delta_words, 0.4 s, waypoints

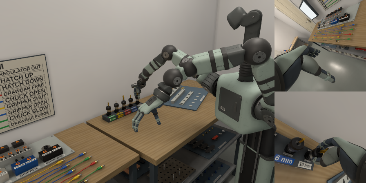R -13 632 1591, 1 100 -1, -37 1 93, 27, tips 13 19 104, 20 59 105, 5 59 105, -8 34 49. L 26 424 775, 0 100 0, 95 0 33, 81, tips 13 10 103, 18 -89 104, 3 -89 105, -11 -90 102. Base. Camera 1579, -1 35 94, 100 3 0

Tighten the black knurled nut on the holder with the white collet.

R left 1 up 1 away 1 cw 50 tipright 1 close 14t502512497i498494499m500495499r500501499 L right 0 B500500500
